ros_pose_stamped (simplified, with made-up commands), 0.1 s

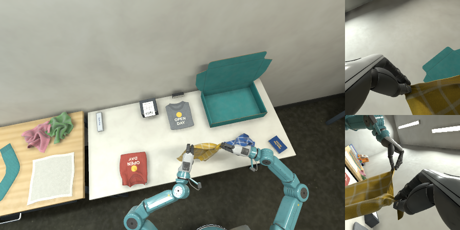R 663 -115 266, 58 60 -56, 7 64 76, 0, tips 15 36 125, 21 49 125, 5 48 125. L 673 67 336, 80 -30 -51, -48 18 -86, 0, tips 16 -39 125, 21 -50 126, 4 -47 126. Base. Camera 399 162 1344, 43 -3 -90, -18 -98 -5
right_pose: {position: {x: 0.6626, y: -0.1150, z: 0.2658}, orientation: {x: 0.160, y: 0.869, z: 0.391, w: 0.260}}
right_gripper: {position: 0.0000}
right_thumb: {thumb_x: 0.0154, thumb_y: 0.0363, thumb_z: 0.1249}
right_index: {index_x: 0.0214, index_y: 0.0493, index_z: 0.1253}
right_middle: {middle_x: 0.0045, middle_y: 0.0477, middle_z: 0.1255}
left_pose: {position: {x: 0.6726, y: 0.0674, z: 0.3362}, orientation: {x: -0.493, y: 0.717, z: -0.405, w: 0.280}}
left_gripper: {position: 0.0000}
left_thumb: {thumb_x: 0.0156, thumb_y: -0.0387, thumb_z: 0.1255}
left_index: {index_x: 0.0214, index_y: -0.0501, index_z: 0.1256}
left_middle: {middle_x: 0.0037, middle_y: -0.0475, middle_z: 0.1259}
base: {forward: 0.0000, left: 0.0000, turn_left: 0.000}

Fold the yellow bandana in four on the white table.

right_pose: {position: {x: 0.6623, y: -0.1136, z: 0.2567}, orientation: {x: 0.192, y: 0.865, z: 0.413, w: 0.213}}
right_gripper: {position: 0.0004}
right_thumb: {thumb_x: 0.0163, thumb_y: 0.0481, thumb_z: 0.1213}
right_index: {index_x: 0.0204, index_y: 0.0422, index_z: 0.1229}
right_middle: {middle_x: 0.0047, middle_y: 0.0436, middle_z: 0.1233}
left_pose: {position: {x: 0.6704, y: 0.0583, z: 0.3474}, orientation: {x: -0.495, y: 0.713, z: -0.408, w: 0.284}}
left_gripper: {position: 0.0002}
left_thumb: {thumb_x: 0.0161, thumb_y: -0.0509, thumb_z: 0.1217}
left_index: {index_x: 0.0204, index_y: -0.0430, index_z: 0.1230}
left_middle: {middle_x: 0.0040, middle_y: -0.0443, middle_z: 0.1246}
